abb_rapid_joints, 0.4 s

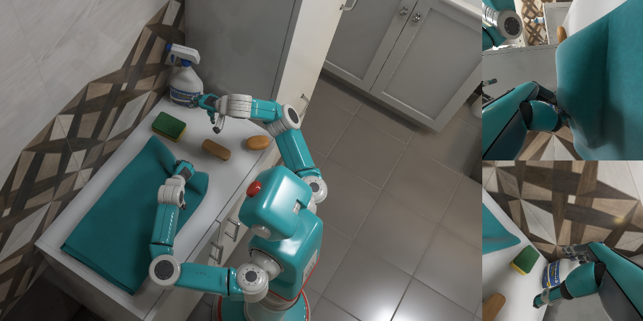R joints 107 42 -49 97 61 -102 41, 430 -160 213, 21 1 -98, 98 -1 21, 63, tips 10 -8 81, 14 69 82, 3 70 83, -8 70 80, -19 69 68. L joints 91 31 -78 97 95 -36 -60, 421 -49 57, 58 -35 -74, 31 93 -20, 0, tips 6 -26 81, 14 -33 83, 3 -37 85, -8 -28 81, -18 -30 72. Torso joints 201. Camera 2 519 1513, 18 -42 -89, -84 -54 9
T_ROB_R: MoveAbsJ [107.2,42.1,-49.3,96.6,61.0,-101.6,41.0], vmax, fine, tool0;
T_ROB_R: g_MoveTo 63.4;
T_ROB_R: Set_thumb [9.8,-7.6,81.3];
T_ROB_R: Set_index [13.9,69.4,82.1];
T_ROB_R: Set_middle [2.6,69.8,82.7];
T_ROB_R: Set_ring [-8.3,70.1,80.3];
T_ROB_R: Set_little [-18.6,68.6,67.6];
T_ROB_L: MoveAbsJ [91.1,31.5,-78.2,97.0,94.7,-36.4,-59.8], vmax, fine, tool0;
T_ROB_L: g_MoveTo 0.0;
T_ROB_L: Set_thumb [5.7,-25.7,80.9];
T_ROB_L: Set_index [14.2,-33.5,83.0];
T_ROB_L: Set_middle [2.5,-36.8,85.0];
T_ROB_L: Set_ring [-8.2,-28.1,80.6];
T_ROB_L: Set_little [-17.9,-30.2,72.2];
Set_torso [201.0];

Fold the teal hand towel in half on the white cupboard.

T_ROB_L: MoveAbsJ [74.9,42.8,-60.0,98.4,119.0,-38.6,-89.8], vmax, fine, tool0;
T_ROB_L: g_MoveTo 0.4;
T_ROB_L: Set_thumb [17.7,-62.3,48.2];
T_ROB_L: Set_index [11.2,-8.6,66.3];
T_ROB_L: Set_middle [3.8,-18.5,73.7];
T_ROB_L: Set_ring [-8.2,-28.0,80.6];
T_ROB_L: Set_little [-17.7,-30.7,72.1];
